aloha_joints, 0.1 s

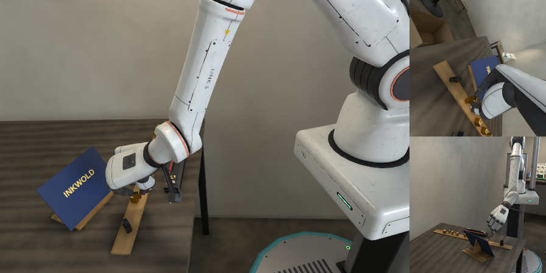R joints 8 37 122 57 -35 -53, 612 -185 83, -4 -47 -88, 99 -15 3, 5, tips 21 46 176, 22 83 178, 9 62 100, -14 57 89, -30 56 80. Torso joints 583. Camera 541 451 663, -18 -81 -56, -97 25 -5
[0.148, 0.645, 2.122, 1.003, -0.610, -0.926, 0.04, 0.021, 0.046, 0.176, 0.022, 0.083, 0.178, 0.009, 0.062, 0.100, -0.014, 0.057, 0.089, -0.030, 0.056, 0.080, 0.583]

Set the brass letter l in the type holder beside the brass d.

[0.221, 0.581, 2.203, 0.977, -0.607, -0.910, 0.00, 0.022, 0.060, 0.173, 0.025, 0.069, 0.174, 0.009, 0.061, 0.097, -0.014, 0.058, 0.085, -0.030, 0.057, 0.077, 0.583]
